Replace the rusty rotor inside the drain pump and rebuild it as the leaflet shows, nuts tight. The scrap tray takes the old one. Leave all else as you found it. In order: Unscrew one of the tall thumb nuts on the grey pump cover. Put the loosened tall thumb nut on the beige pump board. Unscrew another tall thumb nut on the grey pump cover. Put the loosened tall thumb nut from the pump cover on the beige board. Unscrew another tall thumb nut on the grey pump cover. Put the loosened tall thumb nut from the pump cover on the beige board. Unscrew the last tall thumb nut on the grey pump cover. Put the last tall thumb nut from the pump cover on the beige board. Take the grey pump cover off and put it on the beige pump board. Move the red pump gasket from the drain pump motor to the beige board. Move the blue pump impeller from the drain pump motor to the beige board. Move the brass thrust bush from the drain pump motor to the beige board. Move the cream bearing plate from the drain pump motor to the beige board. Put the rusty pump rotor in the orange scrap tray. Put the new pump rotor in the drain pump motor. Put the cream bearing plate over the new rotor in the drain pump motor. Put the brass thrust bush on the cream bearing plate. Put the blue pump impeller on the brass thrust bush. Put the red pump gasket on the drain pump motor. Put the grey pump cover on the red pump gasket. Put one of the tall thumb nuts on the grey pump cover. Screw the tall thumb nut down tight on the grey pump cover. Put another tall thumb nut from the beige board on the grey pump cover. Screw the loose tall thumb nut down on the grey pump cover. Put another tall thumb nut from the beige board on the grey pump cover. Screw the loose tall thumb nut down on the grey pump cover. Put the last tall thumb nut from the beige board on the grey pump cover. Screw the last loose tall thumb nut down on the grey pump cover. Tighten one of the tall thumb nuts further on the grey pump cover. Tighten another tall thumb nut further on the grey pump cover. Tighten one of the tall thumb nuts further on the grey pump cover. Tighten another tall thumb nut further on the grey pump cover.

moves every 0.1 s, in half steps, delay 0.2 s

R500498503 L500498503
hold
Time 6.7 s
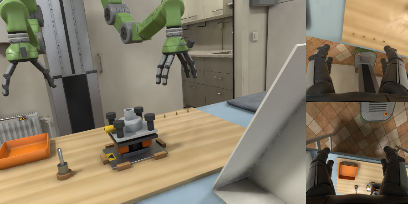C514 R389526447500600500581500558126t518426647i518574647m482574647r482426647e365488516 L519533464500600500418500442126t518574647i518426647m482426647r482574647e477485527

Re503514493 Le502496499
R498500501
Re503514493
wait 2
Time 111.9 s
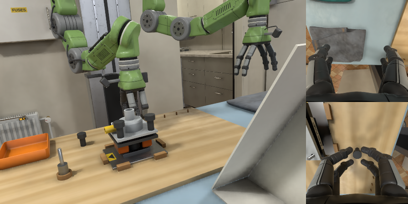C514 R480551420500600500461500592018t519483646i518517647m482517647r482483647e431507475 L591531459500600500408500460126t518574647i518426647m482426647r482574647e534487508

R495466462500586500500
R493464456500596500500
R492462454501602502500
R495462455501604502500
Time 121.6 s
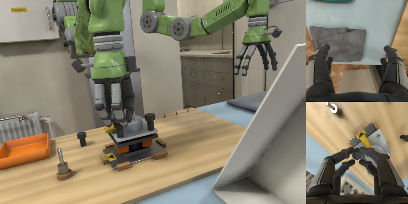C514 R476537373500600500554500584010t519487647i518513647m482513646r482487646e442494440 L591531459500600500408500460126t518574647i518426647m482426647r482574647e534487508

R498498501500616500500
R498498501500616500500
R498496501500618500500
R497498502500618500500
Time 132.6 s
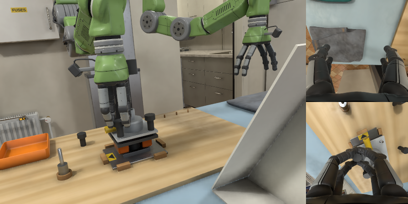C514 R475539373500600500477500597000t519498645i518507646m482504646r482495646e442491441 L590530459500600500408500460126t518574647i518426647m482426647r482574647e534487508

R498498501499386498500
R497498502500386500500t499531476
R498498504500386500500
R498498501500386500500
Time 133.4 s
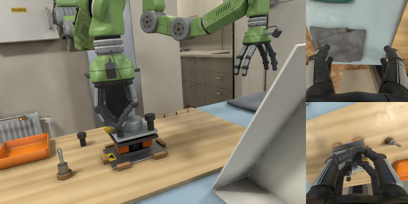C514 R476539372500600500408500461000t519498645i518507646m482504646r482495646e441487442 L590530459500600500408500460126t518574647i518426647m482426647r482574647e534487508

R498498501500418500500
R500498503500440500500
R500498503500472500500
Rt500529478i500456464m500458464r500544463
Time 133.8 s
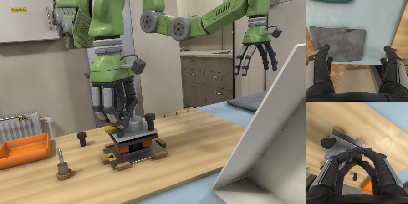C514 R476539373500600500447500415000t519498645i518507646m482504646r482495646e441485442 L591531459500600500408500460126t518574647i518426647m482426647r482574647e534487508

Rt500524484i500462473m500464473r500538472
R498498501500500500500t500523485i500464475m500466475r500536474
hold
Rm500465475
hold
Ri500464476m500466476r500536475
R500498503499508498500t499516491i500473484m500474484r500527483
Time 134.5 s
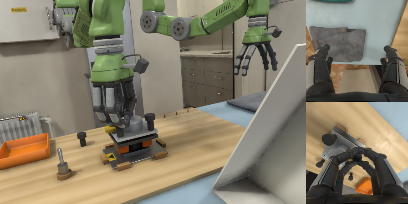C514 R476539373500600500450500414000t519498645i518507646m482504646r482495646e441485442 L590530459500600500408500460126t518574647i518426647m482426647r482574647e534487508

R500498503499522498500t499501498i500491495m500493495r500508495
R498494501500558500500t499491501i500505500m500507500r500494500
R498490501500596500500t500490501i500507500m500508500r500492500
R500488503500614500500t500493501m500507501
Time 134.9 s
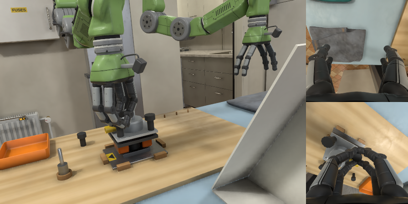C514 R476539373500600500432500427000t518494646i518507646m482506646r482494646e441486442 L590530459500600500408500460126t518574647i518426647m482426647r482574647e534487508

R498490504500616500500i500504501r500495501
R497494502500616500500
R497496502500616500500r500499500
R497498500500618500500
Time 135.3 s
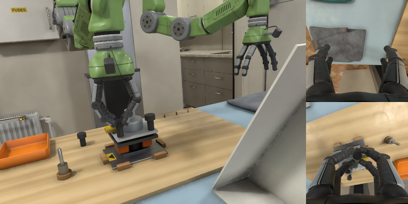C514 R476537373500600500400500506010t518487647i518513647m482513647r482487647e442488441 L591531459500600500408500460126t518574647i518426647m482426647r482574647e534487508

R498498501500618500500
R498500501500616500500
R498498501500616500500
R497498502500616500500
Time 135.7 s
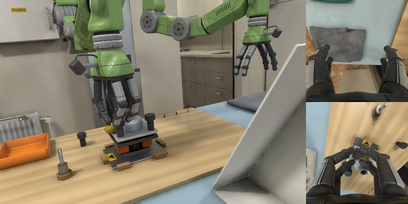C514 R475537373500600500442500581010t518487647i518513647m482513647r482487646e442490441 L591531459500600500408500460126t518574647i518426647m482426647r482574647e534487508

R497498502500616500500
R498498501500616500500
R500500503500616500500
R500500503500618500500
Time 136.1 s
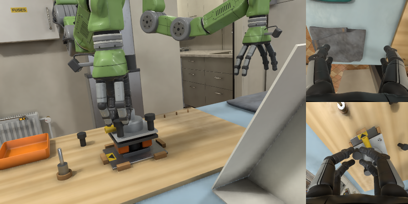C514 R475537373500600500526501596010t518487647i518513647m482513647r482487646e442491440 L591530459500600500408500460126t518574647i518426647m482426647r482574647e534487508

R498498501500618500500
R498498501500618500500
R497498502500618500500
R497498502500616500500
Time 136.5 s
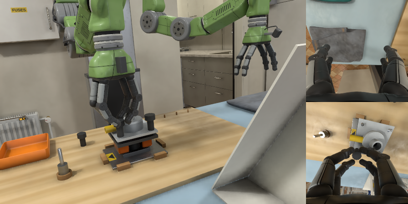C514 R476537373499600500596501529010t518487647i518513647m482513647r482487646e442493440 L591531459500600500408500460126t518574647i518426647m482426647r482574647e534487508

R498498501499616498500
R498498501499616498500
R497500502500616500500
R497504502500616500500
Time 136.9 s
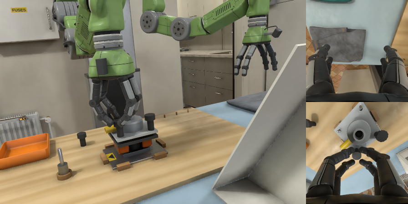C514 R476537373500600500588500453010t518487647i518513647m482513647r482487646e442494440 L591531459500600500408500460126t518574647i518426647m482426647r482574647e534487508

R498506501500616500500
R498508501500618500500
R497506502499610498500
R498504504499568498500
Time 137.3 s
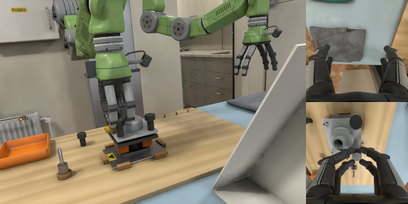C514 R476538372499600501520501402010t518487647i518513647m482513647r482487646e442494440 L591531459500600500408500460126t518574647i518426647m482426647r482574647e534487508

hold
R497498502500502500500
R497498502
Rt500503500i500497500m500497500r500502500
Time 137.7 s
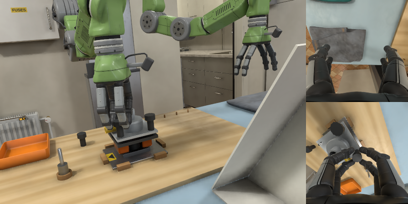C514 R476539373500600500489500401010t518487647i518513647m482513647r482487646e442495440 L591530459500600500408500460126t518574647i518426647m482426647r482574647e534487508

Rt500505500i500495500m500495500r500505500
Rt500505500i500495500m500495500
Rt500505500i500495500m500495500r500505500
R498498501500498500500t500505500i500495500m500495500r500505500
R498498501500480500500r500505500
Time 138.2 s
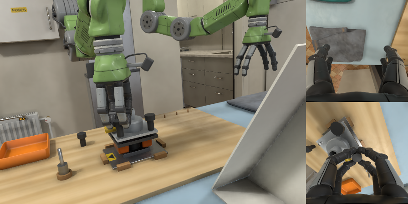C514 R476539373500600500490500401000t518492647i518508647m482509647r482491647e442495440 L591531459500600500408500460126t518574647i518426647m482426647r482574647e534487508

R498498504500454500500t500514493i500480489m500480489r500519490
R498500504500424500500t500525485i500465477m500465477r500534478
R497498502500398500500t500527483i500462473m500463474r500536474
R498496501500388500500t500530479i500457466m500459467r500541468
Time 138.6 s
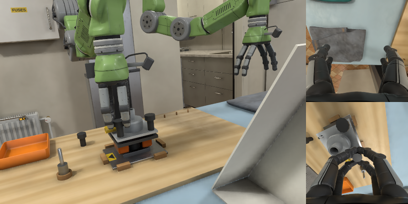C514 R476539373500600500533501406000t519496646i518506646m482504646r482495646e442495440 L591531459500600500408500460126t518574647i518426647m482426647r482574647e534487508

R498498501500386500500t500532476i500454462m500456463r500544463
R498498504500386500500t500533474i500453459m500455460r500545460
R498498504500384500500t500533475
R498498501500384500500
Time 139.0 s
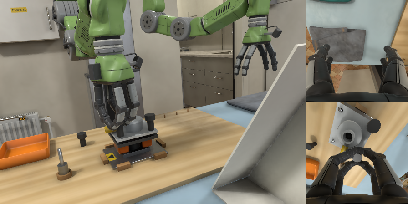C514 R475539373499600500589500454000t519497645i518506646m482504646r482495646e442494440 L591530459500600500408500460126t518574647i518426647m482426647r482574647e534487508

R500498503500386500500r500545461
R500498503500386500500
R500498503500386500500
R498498504500386500500m500456461
